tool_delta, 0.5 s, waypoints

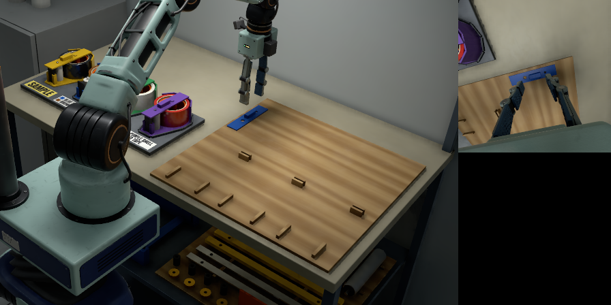R 120 865 1548, -1 100 0, 61 1 79, 56. Base. Camera 954, 4 57 82, 100 -7 0

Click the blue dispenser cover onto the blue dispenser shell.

R500500551 B500500500
